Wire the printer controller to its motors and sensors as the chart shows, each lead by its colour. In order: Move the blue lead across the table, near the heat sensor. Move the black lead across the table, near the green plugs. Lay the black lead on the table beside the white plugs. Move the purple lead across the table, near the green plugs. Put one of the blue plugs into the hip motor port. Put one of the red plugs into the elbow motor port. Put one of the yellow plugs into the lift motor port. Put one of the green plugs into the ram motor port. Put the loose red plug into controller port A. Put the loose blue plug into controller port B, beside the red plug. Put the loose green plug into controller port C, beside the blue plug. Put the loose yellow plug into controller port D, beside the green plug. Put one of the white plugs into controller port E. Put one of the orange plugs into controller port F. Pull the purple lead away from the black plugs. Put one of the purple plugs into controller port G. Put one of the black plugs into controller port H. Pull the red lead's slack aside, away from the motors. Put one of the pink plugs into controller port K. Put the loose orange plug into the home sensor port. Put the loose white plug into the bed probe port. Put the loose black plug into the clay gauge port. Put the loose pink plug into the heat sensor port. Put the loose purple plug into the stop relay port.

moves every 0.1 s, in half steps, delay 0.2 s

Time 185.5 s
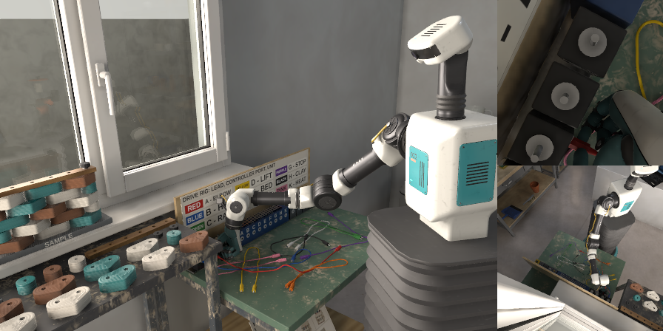C518 R461690569432564463547576544000t516536605i519556608m506545562r490543556l478542551e561632572

hold
hold
hold
hold
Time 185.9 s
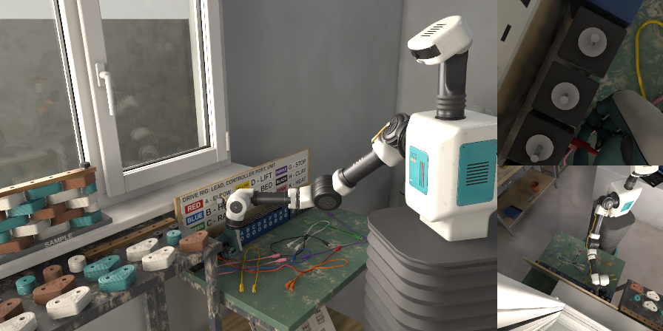C518 R461690569432564463547576544000t515536605i519557608m506545562r490543556l478542551e561632572

hold
hold
hold
hold
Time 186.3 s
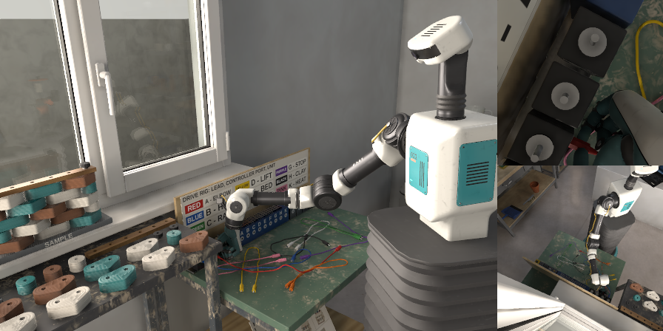C518 R461690569432564463547576544000t515536605i519557608m506545562r490543556l478542551e561632572

hold
hold
hold
hold
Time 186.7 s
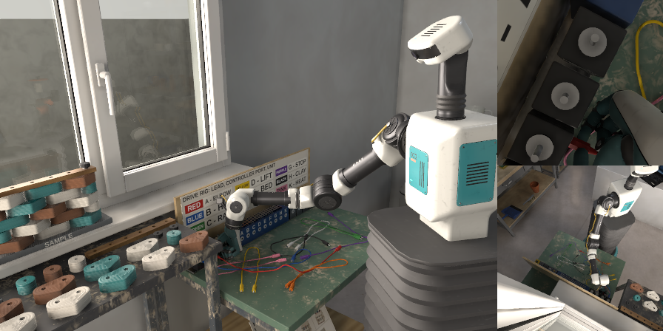C518 R461690569432564463547576544000t515536605i519557608m506545562r490543556l478542551e561632572

hold
hold
Rt502520486i504479484
hold
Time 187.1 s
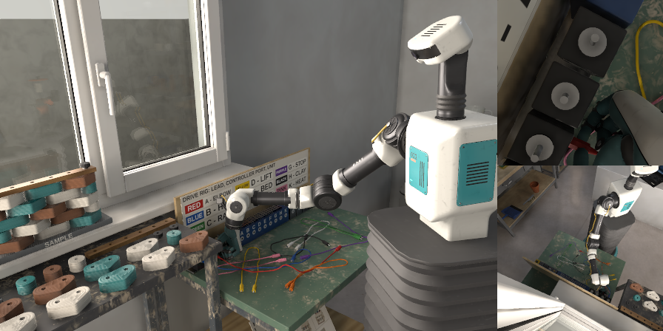C518 R461690569432564463547576544000t515536605i519557608m506545562r490543556l478542551e561632572

hold
hold
hold
hold
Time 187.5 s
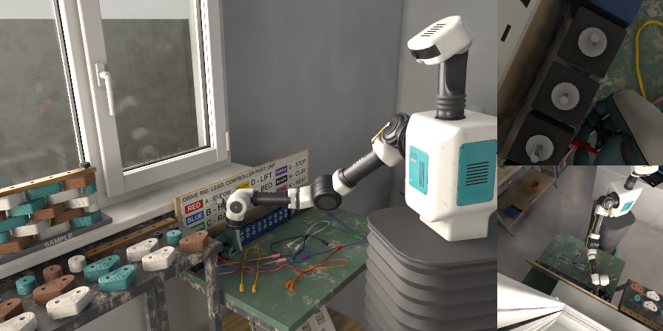C518 R461690569432564463547576544000t515536605i519557608m506545562r490543556l478542551e561632572

hold
Rt502519488i504480485
Rt501510495i502489494
Rt500499500i500499500
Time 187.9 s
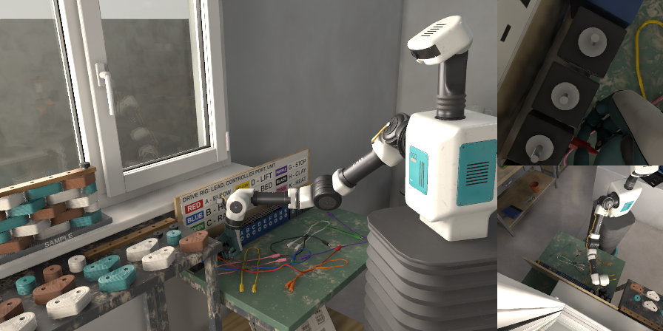C518 R461690569432564463547576544000t515536605i519557608m506545562r490543556l478542551e561632572

R504494498t500497500i499502500
Rt500495501i498504500
Rt500492500i498508499m500499503r500498502l500499502
Rt502494500i498508499m500498507r500498504
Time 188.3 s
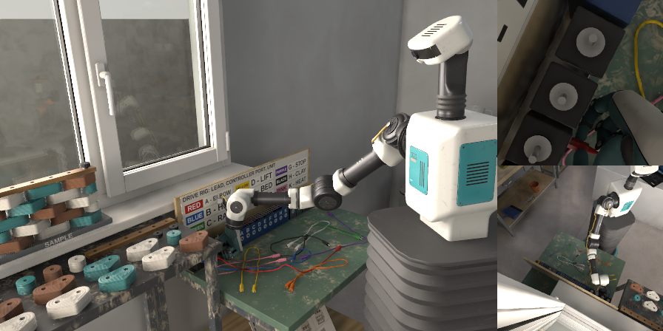C518 R462690569432564463547576544003t515534606i520559609m506545562r490543556l478542551e562632572

Rt502498500i498505499m500498507r500498507l501498505
Ri499501500m500499507l500499503
Rm500500505r500500502l501498504
Rr500500502l501498503
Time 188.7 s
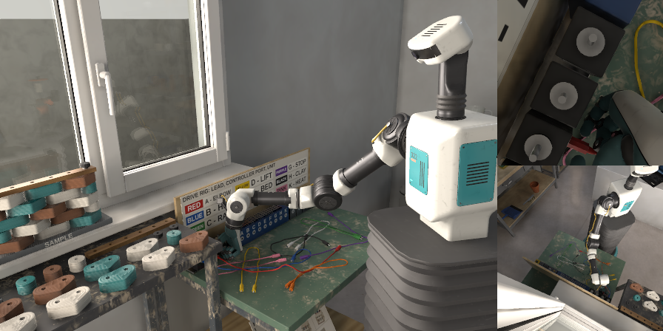C518 R462690569432563463547576544012t517528606i518566607m506543569r490541561l479540555e562632572

R508492500l501499503
R514486503500498502500m500500501r500500502
R524480505504490504500r500500502
R536476502508478503500l500500501
